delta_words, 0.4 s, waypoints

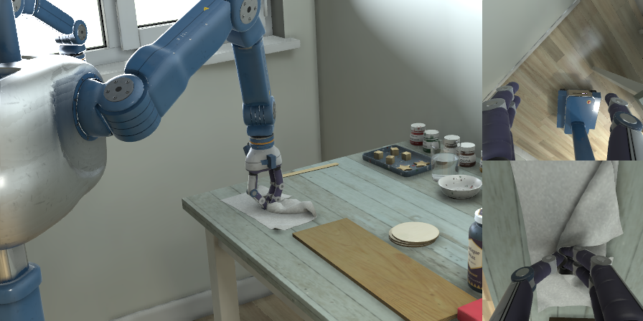R 6 737 1722, 0 100 0, 85 -1 53, 0, tips 0 -7 146, 12 6 147, -12 6 148. L -484 572 2032, 0 100 0, 95 0 -31, 126, tips 0 75 145, 12 -74 147, -12 -74 147. Camera 759, -3 34 94, 100 8 0

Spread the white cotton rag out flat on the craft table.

R right 1 up 29 away 1 ccw 5 open 20t500488499i500512499m500512498 L right 0 tipaway 0
